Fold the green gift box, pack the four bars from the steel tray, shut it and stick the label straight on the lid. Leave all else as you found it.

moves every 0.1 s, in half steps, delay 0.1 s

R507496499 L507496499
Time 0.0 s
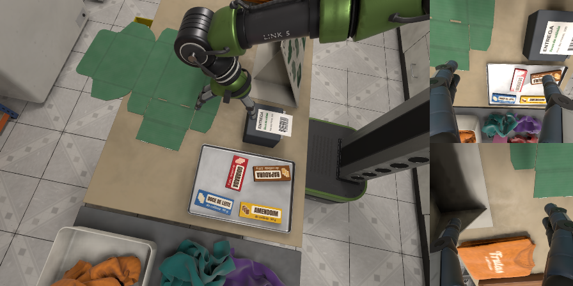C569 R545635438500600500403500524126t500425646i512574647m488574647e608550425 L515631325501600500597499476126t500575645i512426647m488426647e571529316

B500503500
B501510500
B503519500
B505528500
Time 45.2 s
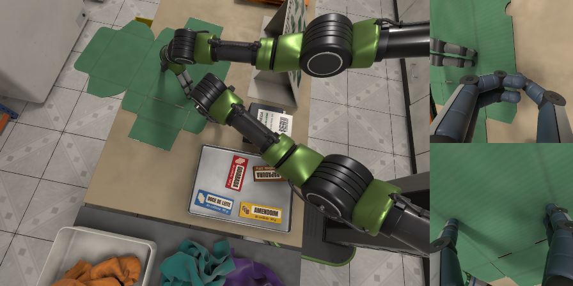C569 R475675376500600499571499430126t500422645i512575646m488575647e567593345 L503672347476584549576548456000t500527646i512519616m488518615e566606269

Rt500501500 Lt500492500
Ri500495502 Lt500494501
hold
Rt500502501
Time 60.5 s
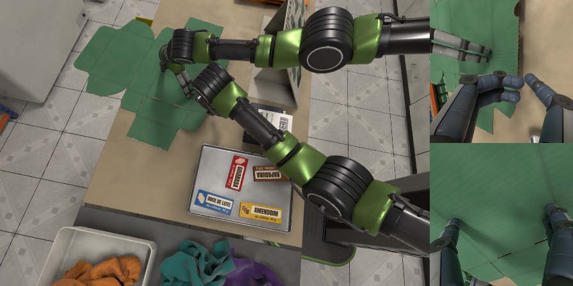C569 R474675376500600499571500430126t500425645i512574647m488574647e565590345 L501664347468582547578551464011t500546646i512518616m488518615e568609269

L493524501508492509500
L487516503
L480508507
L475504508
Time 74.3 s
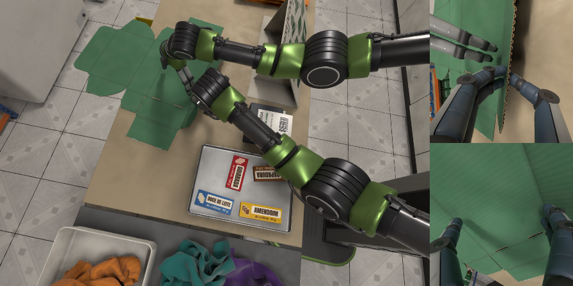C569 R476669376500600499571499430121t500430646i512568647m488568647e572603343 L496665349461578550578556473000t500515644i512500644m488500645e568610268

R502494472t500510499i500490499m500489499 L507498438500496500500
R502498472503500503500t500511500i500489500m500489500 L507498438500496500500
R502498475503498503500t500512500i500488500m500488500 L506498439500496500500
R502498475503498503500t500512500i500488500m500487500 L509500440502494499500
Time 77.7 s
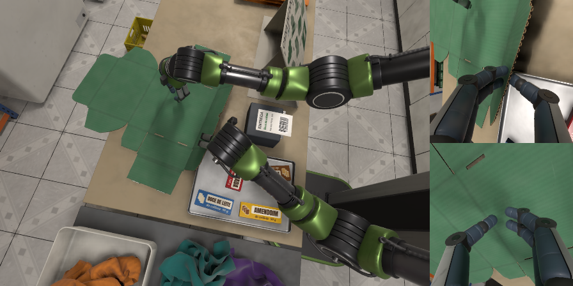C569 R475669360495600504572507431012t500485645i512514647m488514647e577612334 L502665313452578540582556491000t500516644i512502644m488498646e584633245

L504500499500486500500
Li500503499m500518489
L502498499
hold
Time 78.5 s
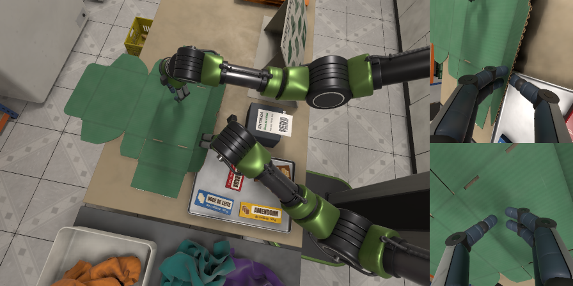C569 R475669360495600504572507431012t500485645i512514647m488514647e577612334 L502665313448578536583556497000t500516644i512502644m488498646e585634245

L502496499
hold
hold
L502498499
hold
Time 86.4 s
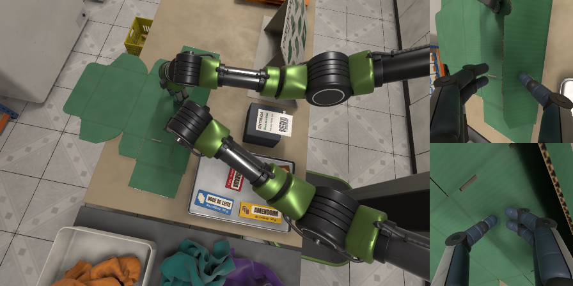C569 R474674360494600504572507431012t500485645i512514647m488514647e575609334 L481662320453579539577558474047t500536645i512472646m488472647e565616256

L493508504
R507520499 L493508504
L493508504
L494510502
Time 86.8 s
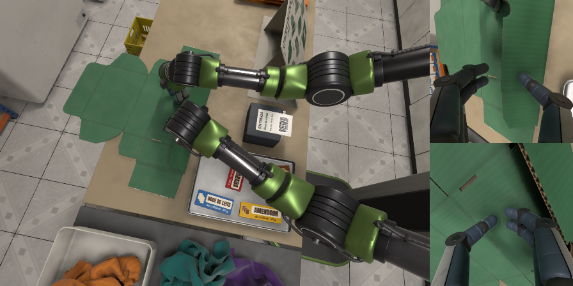C569 R474674360494600504572507431012t500485645i512514646m488514646e575609334 L480663320453579539577558474046t500536645i512472646m488472647e564615256

Rm500507503
L494508502t500499501
hold
Ri500509503
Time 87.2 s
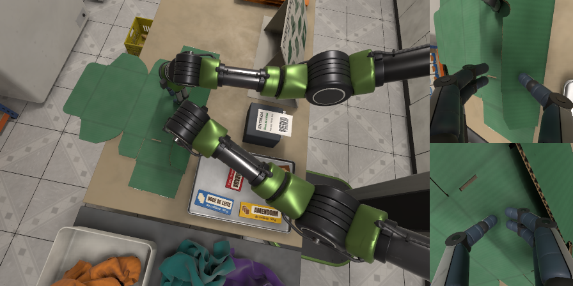C569 R474674360494600504572507431012t500485645i512514646m488514646e574608334 L480663320454580539577558474047t500536645i512472646m488472647e564614256

hold
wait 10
Ri500509504
hold
hold
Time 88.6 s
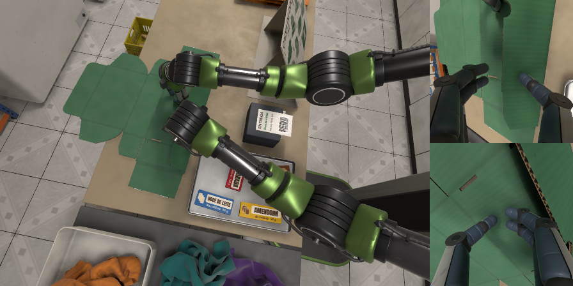C569 R474674360494600504572507431012t500485645i512514647m488514647e574608335 L480663320454580539577558474047t500536646i512472646m488472647e564614256

hold
Ri500509503
hold
hold
Lt500498500
hold
hold
Rm500506502
hold
hold
Lt500499500
hold
hold
hold
hold
hold
hold
hold
hold
Lt500498501
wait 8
Ri500509502
hold
hold
hold
hold
Ri500509503m500505502
hold
hold
hold
hold
hold
Lt500498500
Ri500508503
hold
hold
hold
hold
Rm500504502 Lt500499500
hold
hold
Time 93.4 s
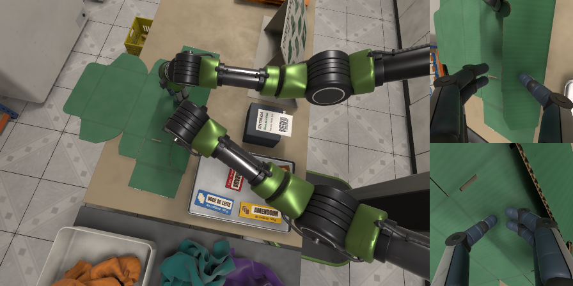C569 R474674360494600504572507431012t500485645i512514647m488514647e574608335 L480663320454580539577558474047t500536646i512472646m488472647e564614256

hold
hold
hold
hold
Lt500498501
hold
hold
hold
hold
hold
Ri500508504
hold
hold
hold
hold
hold
hold
Ri500509503
hold
hold
hold
Lt500499500
hold
hold
hold
hold
Ri500510503
hold
hold
hold
hold
hold
hold
hold
hold
hold
hold
hold
hold
Lt500498501
hold
hold
hold
hold
hold
Lt500499500
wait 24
Rm500505501
hold
hold
Ri500510503
Rm500504502
hold
hold
Rm500503502
hold
hold
hold
hold
hold
hold
hold
hold
hold
Rm500502502
hold
hold
hold
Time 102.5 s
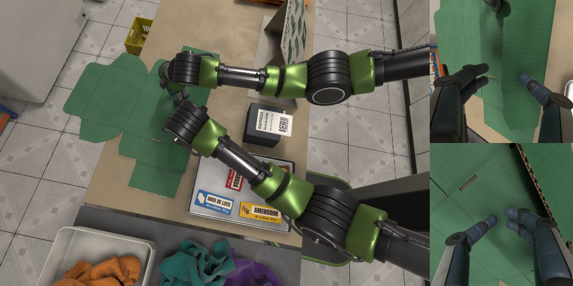C569 R474674360495600504572507431012t500485645i512514647m488514647e574608335 L480663320454580539577558474047t500536645i512472646m488472647e564614256

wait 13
Rm500501501
hold
hold
hold
Ri500510504
hold
hold
Lt500499501
hold
hold
hold
L497510503
hold
Ri500511503
hold
Lt500499500
hold
hold
hold
hold
hold
hold
hold
hold
hold
Ri500511503
hold
hold
L509500498
L518490493
L526484491
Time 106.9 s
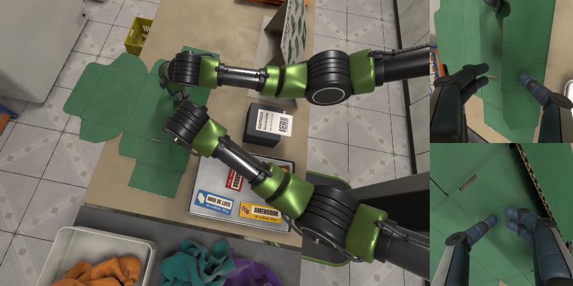C569 R474674360495600504572507431012t500485645i512514646m488514647e574608335 L480662320454580539577558474046t500536646i512472646m488472647e564614256

L529480491t500501500
L529482491501498504500
L528484492504498507500
Ri500511504 L526486491505498509500
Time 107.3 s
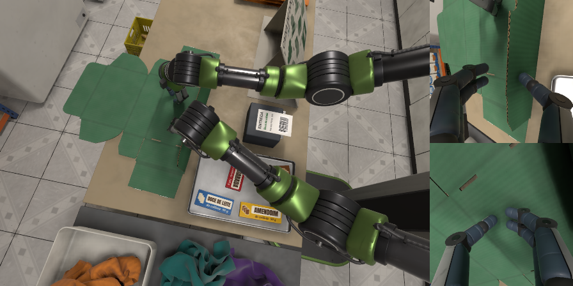C569 R474674360494600504572507431012t500485645i512514646m488514646e575609335 L485659318452579539577559474047t500537646i512472646m488472647e568620254

L526488491505498509500
L525486489504498510500
L523486490504498510500
L521482490505500512500
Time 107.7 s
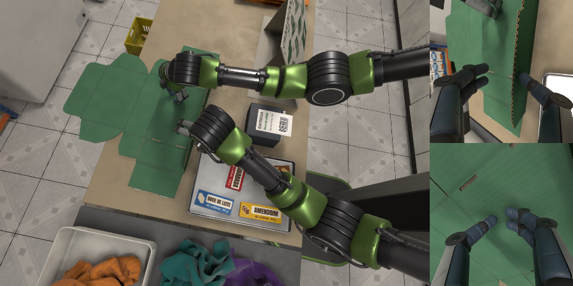C569 R474674360494600504572507431012t500485645i512514646m488514646e575609335 L489656317447575541573564477047t500537646i512472646m488472647e574625251

L518478487508502512500t500498500
Rm500500502 L517474486509504513500t500496500
L515474484507506515500t500494500
L515474487506506513500t500494500
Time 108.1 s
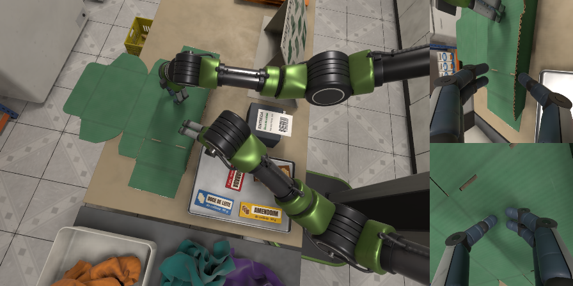C569 R474674360494600504572507431012t500485645i512514646m488514646e575609334 L493652315442569544568570479045t500535646i512472646m488472647e580630247

L512474490506504513500
L508482493505502509500
Ri500510504
hold
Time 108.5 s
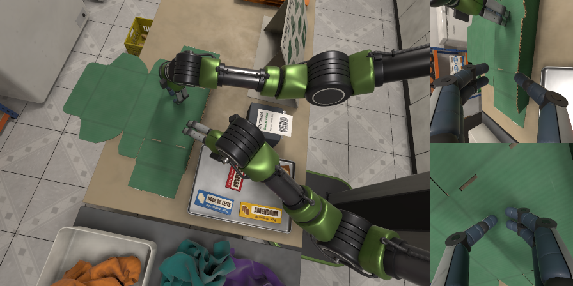C569 R474674360494600504572507431012t500485645i512514647m488514647e575609335 L495648313438562548562576480040t500529646i512472646m488472647e584633244

Rm500501501
hold
hold
Ri500510503
L498502501
hold
L498502501
hold
Rm500501500
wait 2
R514496498495496491500t500492500i500520503m500511501 L475478493502510509500t500508500i500492500m500492500
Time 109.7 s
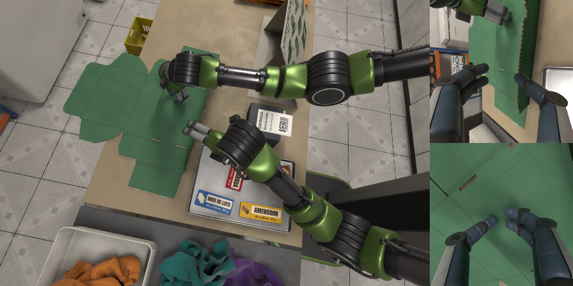C569 R474674360494600504572507431012t500485645i512514646m488514646e575609334 L495648313438562548561577480040t500529646i512472646m488472647e584633244

R519472497487492485500t500483500i500531501m500522500 L449456484506522519500t500516500i500483500m500483500
R519446494482490479500t500477500i500540499m500531499 L435436480508528525500t500523500i500476500m500477500
R516428491482488479500t500474500i500530496m500527499 L436432481509530526500t500526500i500474500m500474500
R521426490480488477500t500473500i500518498m500524500 L440428483511530528500t500526499i500477500m500473499
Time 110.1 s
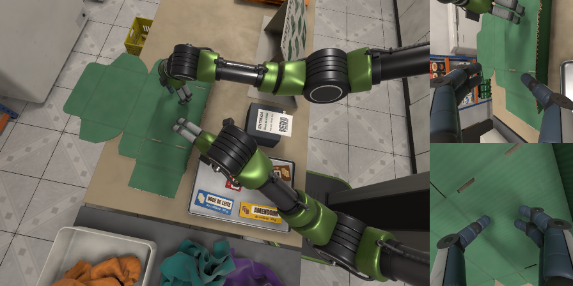C569 R476670360502600498575497434050t500470646i512541648m488533647e574607336 L487642311439555556552582477069t500544646i512458647m488458647e580632243

R525434492480488477500t500473500i500515500m500523500 L440434483509530526500t500520500i500477499m500481500
R536452490483490480500t500473500i500517501m500522501 L440450483509528526500t500512500m500486499
R545470485487488482500t500484500i500510501m500518499 L440468483508526525500t500507499m500492499
R554484480488488484500t500490499i500508500m500510499 L442478484508526525500i500498500
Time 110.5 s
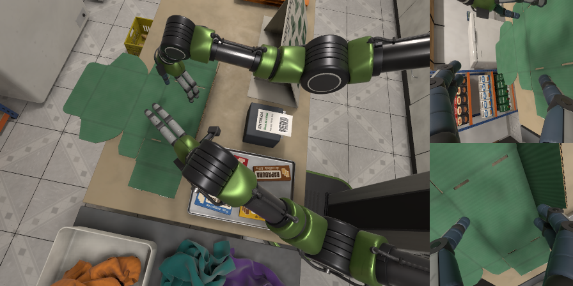C569 R480658358516598487578479441112t500435647i512566647m488564647e570602339 L476630309443542571533590474125t500571646i512428646m488430647e573628241

R558490479488488484500t500496499 L443480483507526523500m500499500
R560492477490488485500 L443482483507526523500t500501500
R561494479490488485500 L446482483507524523500
R562492480491488484500 L446484486508524522500
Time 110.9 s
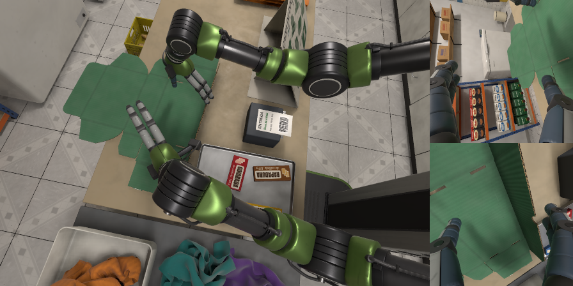C569 R490656354527595482580468448126t500426646i512574647m488573646e574607339 L465626306450530581515595474126t500575645i512426646m488426646e566624238

R558494482491488484500 L444484485510526523500
R541514486492492488500 L440484483508528525500
R519534491 L433482481509530526500
R505550496 L429482482509530529500
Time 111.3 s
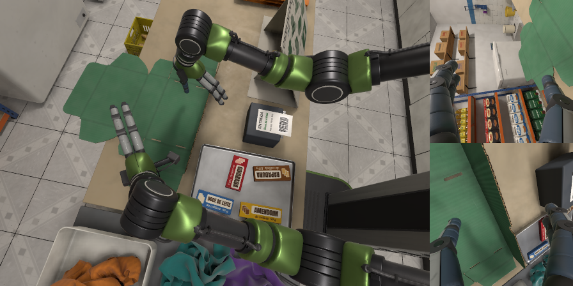C569 R500656351536591480580459456126t500425645i512574647m488573646e578612338 L455623304461519590497597478126t500575645i512426646m488426647e558618235

R499552498 L432484482509528526500
R500536500 L454488487506518519500
hold
L500496497500502503500
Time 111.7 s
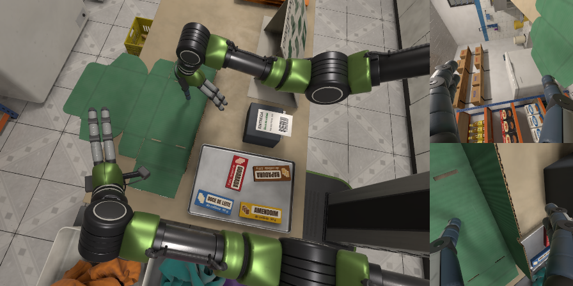C569 R500665351537590479579457457126t500425645i512574647m488573646e579613338 L443620301475509596479597486126t500575645i512426646m488426647e546604233

hold
hold
L503500500
R502498499 L503504500
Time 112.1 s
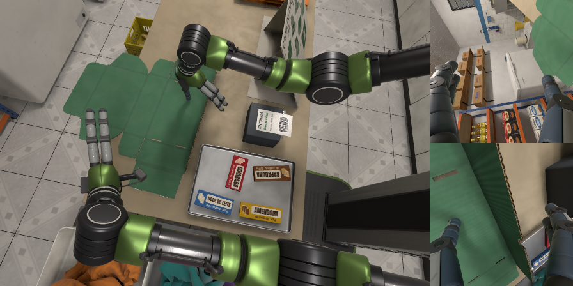C569 R500665351537591479579458457126t500425645i512574647m488573646e579613338 L442620301476509597477596486126t500575645i512426646m488426647e545603232

Re494502500 L503508500e496502501
Re493510501 L503514500e496510501
Re493516501 L503520500e496518501
R503496500e491520502 L503524500e496522501
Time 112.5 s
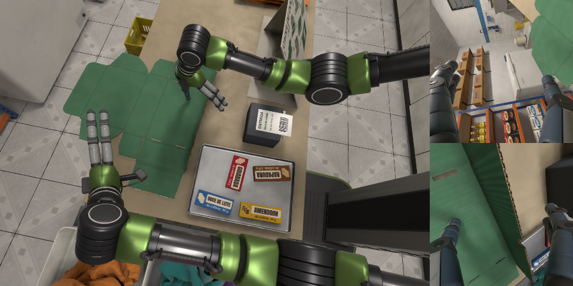C569 R500665351537591479579458456126t500425645i512574647m488573646e579614338 L442622301476509597477596486126t500575645i512426646m488426647e545604232

Re491524502 L504532499e496528501
Re491528502 L504536499e496534501
Re489530502 L504542499e496538501
Re489532502 L503544500e496540501
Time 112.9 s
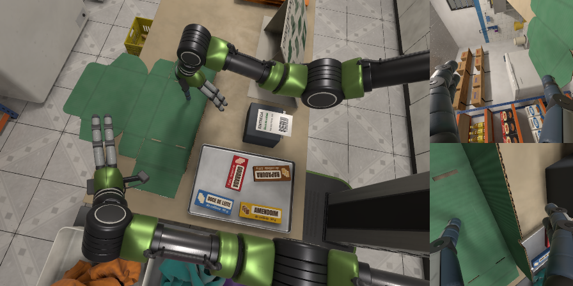C569 R500665351537591479579458456126t500425645i512574647m488573646e578620338 L442627301476509597477596486126t500575645i512426646m488426647e545610232

Re487532503 L503548500e496542501
Re486532502 L503548500e496542501
Re486530502 L503548500e496544501
Re486530502 L504548499e496544501
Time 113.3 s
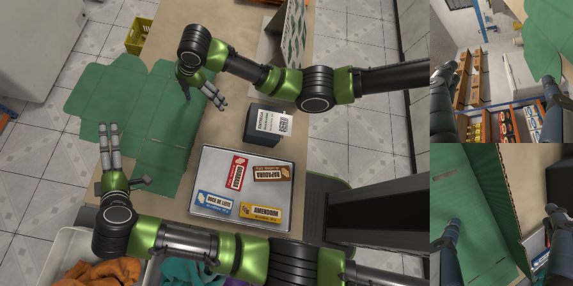C569 R500665351537591479579458456126t500425645i512574647m488573646e577627338 L442636301476509597477596486126t500575645i512426646m488426647e545619233

Re486530502 L504546499e496542501
Re486528502 L504544499e496542501
Re486526502 L503540500e496538501
Re486522502 L503536500e496532501
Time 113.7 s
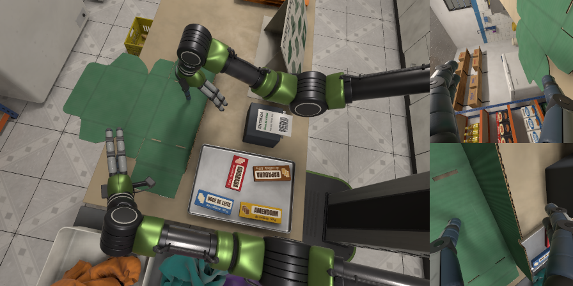C569 R500665351537591479579458456126t500425645i512574647m488573646e575633339 L442645301476509597477596486126t500575645i512426646m488426647e545628233

Re489516502 L503528500e496526501
R503500500e490512501 L503522500e496518501
Re493508501 L503516500e496512501
L504510499
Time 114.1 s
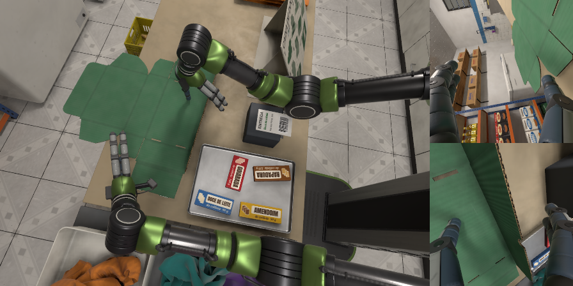C569 R500665351537591479579458456126t500425645i512574647m488573646e574638339 L442651301476509597477596486126t500575645i512426646m488426647e545634233

R502500499
hold
L502500499
hold
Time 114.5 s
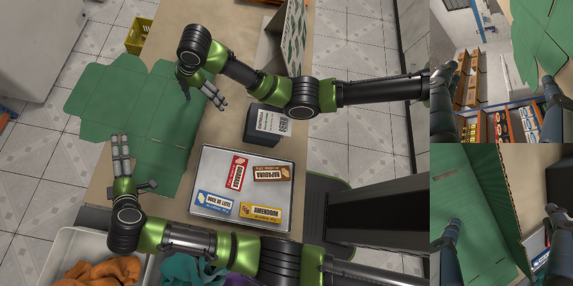C569 R500665351537591479579458457126t500425645i512574647m488573646e573638339 L442653301476509597477596486126t500575645i512426646m488426647e545635233

hold
hold
R503504500 L507504505
R503508500 L508510509
R503510500 L509516513
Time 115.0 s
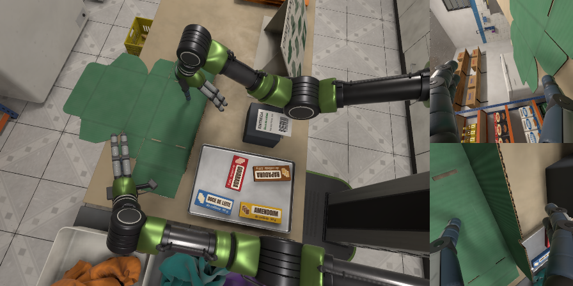C569 R500665351537591479579458457126t500425645i512574647m488573646e573638339 L442653301476509597477596486126t500575645i512426646m488426647e545635233

R500510500 L508518512
R500514500 L508518512
R502520499 L505516509
R504520499t500497499 L502512506
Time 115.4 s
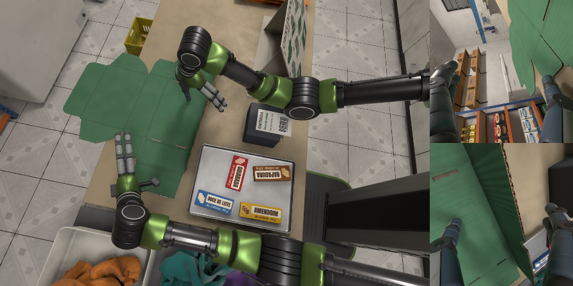C569 R500667351536591479580458456126t500427646i512574647m488573646e574639339 L443656303476509597477596486126t500575645i512426646m488426647e546636234

R504520499
Rt500496499
Rt500495498 L501500502
Rt500494498
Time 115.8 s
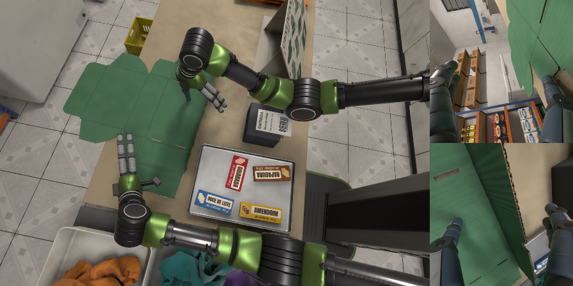C569 R500667351534592481581461456126t500428647i512574647m488573646e574640339 L444658304476508597477596486126t500575645i512426646m488426647e546636234

Rt500493497
hold
Rt500492496 L500504503
R506520500 L500506506
Rt500491496 L500508513
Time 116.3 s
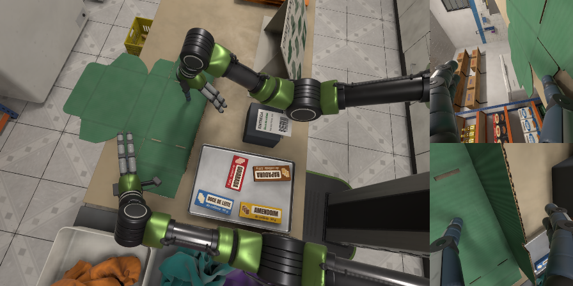C569 R500667351534592481581461455126t500428647i512574647m488573646e574640339 L444658304476509597477596486126t500575645i512426646m488426647e546636234

R506522500t500491496 L504506517
R506522500t500491496 L504506517t500503499
Rt500490496
L502504506500500500500t500504499
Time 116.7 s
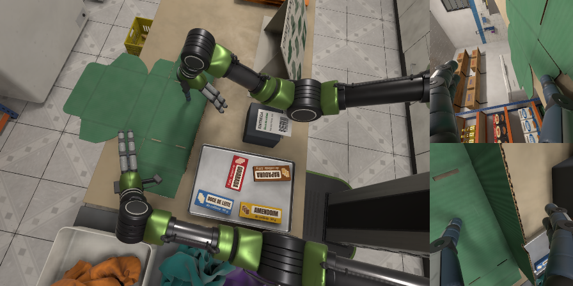C569 R500667351533592481581462455126t500427646i512574647m488573646e575641339 L444658306476509597477596486126t500573646i512426646m488426647e546635235

L501504504
Lt500505498
Rt500490495 L498506501
L492502494493498492500
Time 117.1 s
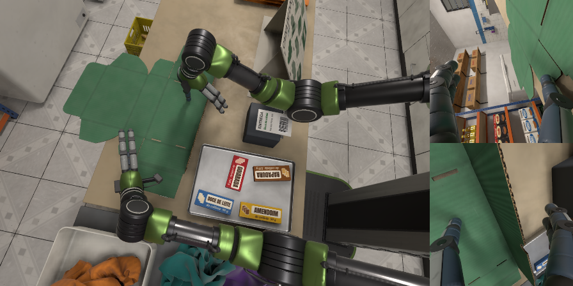C569 R501667351533593481581462455126t500426646i512574647m488573646e575641339 L444658306476508597477596486126t500573647i512426646m488426647e546635235

L484500485490498485500t500506497
L487504485490498488500
L492510491493500492500
Rt500489494 L498512501
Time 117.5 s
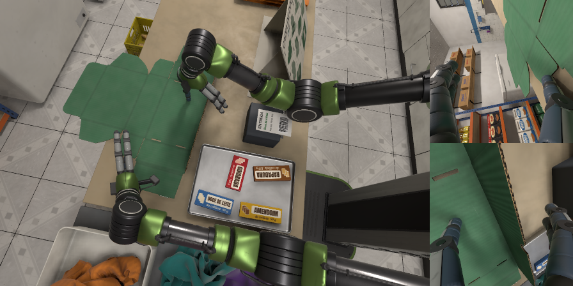C569 R501667351533593481581462456126t500426646i512574647m488573646e575641339 L442658304476514596483597481126t500574646i512426646m488426647e543631235

L499508508t500505498
Rt500489494
hold
Rt500489495 Lt500506497
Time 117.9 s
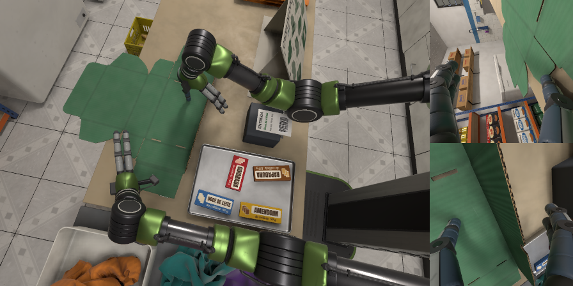C569 R501667350533592481581462456126t500425645i512574647m488573646e575641339 L442659304476516596483597480126t500573646i512426646m488426647e542630235

Lt500507497
hold
L502506506t500508496
L502508509
Rt500489495 L503508513t500508496
L503508516
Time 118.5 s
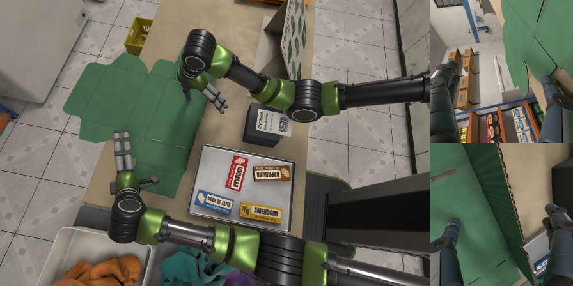C569 R501667350533592481581462456126t500425645i512574647m488573646e575641339 L442659304476516596483596480126t500574646i512426646m488426647e543630236

L504510517
Rt500490495 L504510517
L506508519
Rt500495497 Lt500507497
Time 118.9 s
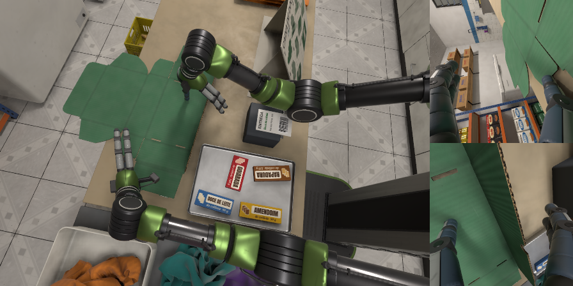C569 R501667351533593481581462455126t500420644i512574647m488573646e575641339 L442658305475516595483596479126t500575645i512426646m488426647e543630236

Rt500496498
Rt500497498
Rt500498499 Lt500505498
Rt500499499
Rt500499500 Lt500504498
Rt500500501 L507510515t500504498
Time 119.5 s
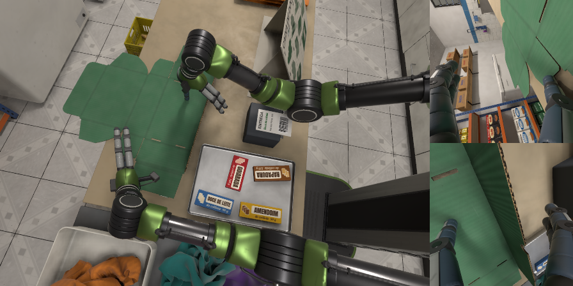C569 R500667351533593481581462455126t500421643i512574647m488573646e575641339 L442658306475517595483596478126t500577645i512426646m488426647e543630237

Rt500501501 L509506516
L509500516
Rt500502500 L509498516t500503499
L509494513t500501500
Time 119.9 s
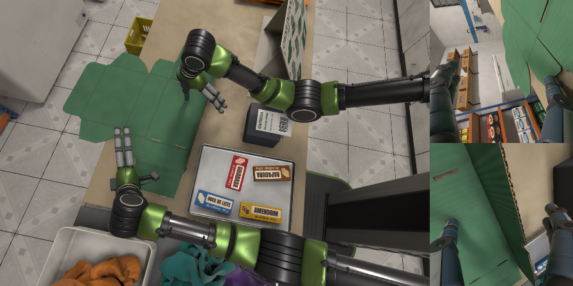C569 R500667351533593481581463455126t500422645i512574647m488573646e575641339 L442657307475517595482596478126t500579644i512426646m488426647e543631237

Rt500502500 L509488513t500499501
Rt500502501 L509484513t500496502
Rt500502501 L509482513t500494503
L509486513t500491504
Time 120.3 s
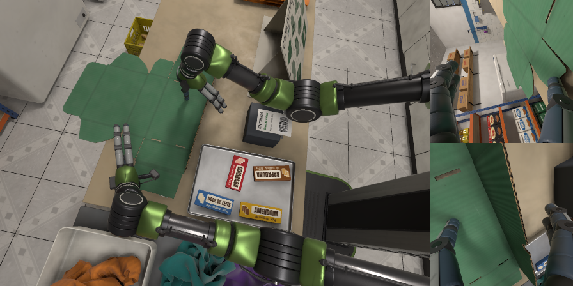C569 R500668351532593481581463455126t500423644i512574647m488573646e575641339 L443655307475517595482596478126t500583642i512426646m488426647e544631237

Rt500503502 Lt500489504
Lt500488505
Rt500504502 Lt500488505
Lt500489505
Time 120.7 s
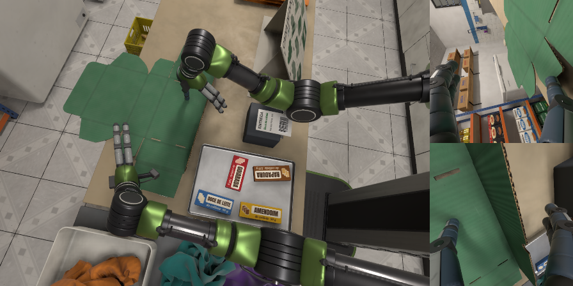C569 R500667351532593482581463455126t500423645i512574647m488573646e575641339 L443654307475517595482596478126t500580643i512426646m488426647e544631237

Rt500505502 Lt500489505
Lt500489504
Rt500505502
Rt500505502 Lt500490503
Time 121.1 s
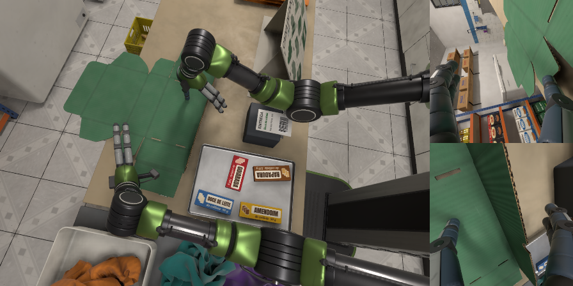C569 R500667351532593482581463455126t500424645i512574647m488573646e575641339 L443654307475518595482596478126t500575645i512426646m488426647e544631237

hold
Rt500505502
Lt500494503
Rt500506502
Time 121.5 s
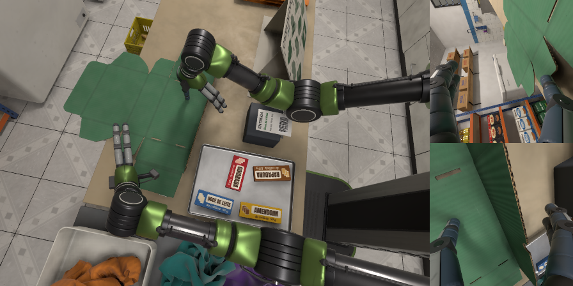C569 R500667351532593482581463454126t500424645i512574647m488573646e575641339 L443654307475518595482596478126t500573646i512426646m488426647e544631237

Rt500506503 L507492515
L506484519
Rt500506503 L506478522t500494502
L507476523
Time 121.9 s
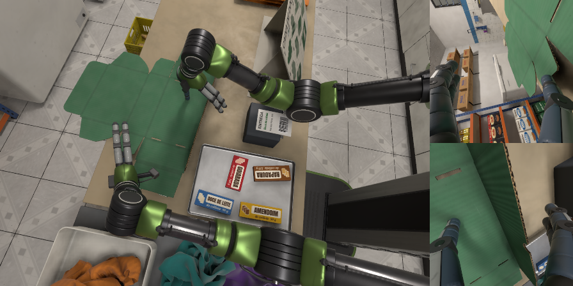C569 R500667351532593482581463454126t500424645i512574647m488573646e575641339 L443652308475517595483596478126t500573647i512426646m488426647e544631237

L504476517t500501499
Rt500506502 L503476513t500505498
Rt500506502 L505478515t500506498
L506478516
